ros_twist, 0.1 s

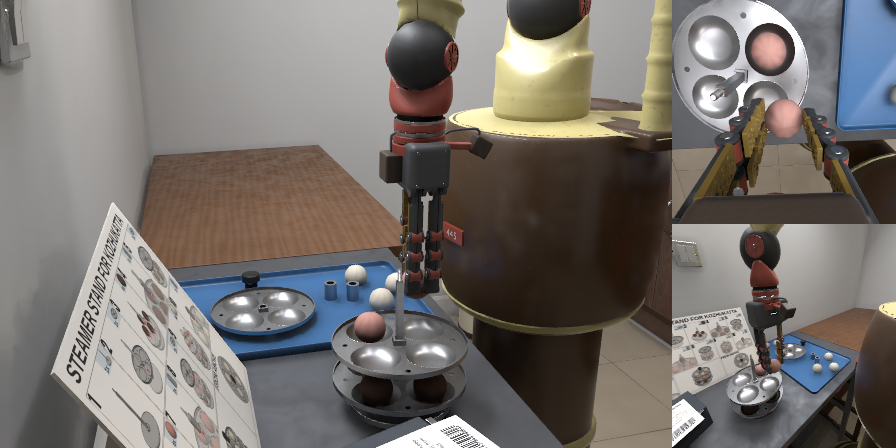R 393 209 158, 0 -2 -100, -18 -98 1, 39. Camera 799 912 490, -37 -88 -31, -92 39 -2

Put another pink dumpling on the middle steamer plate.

twist: {linear: {x: 0.028, y: 0.071, z: -0.118}, angular: {x: 0.00, y: 0.00, z: 0.00}}
gripper: {position: 0.034}
